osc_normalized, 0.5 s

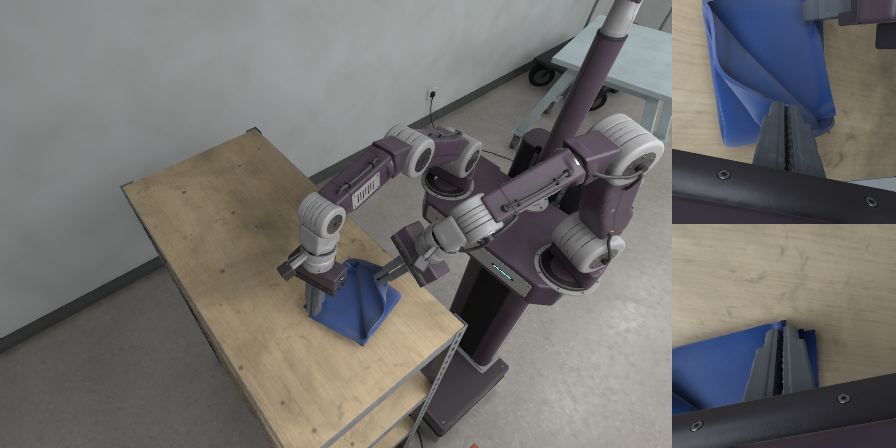R 594 -89 1274, 17 6 -98, 33 -94 0, 3. L 458 -26 1340, 34 -41 -85, -9 -91 41, 3. Camera 824 303 2082, -39 -52 -76, -79 61 -1

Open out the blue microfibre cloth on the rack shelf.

[-0.025, 0.014, 0.117, 0.004, -0.020, -0.006, 1.00, 0.000, 0.000, 0.000, 0.000, 0.000, 0.000, 1.00]
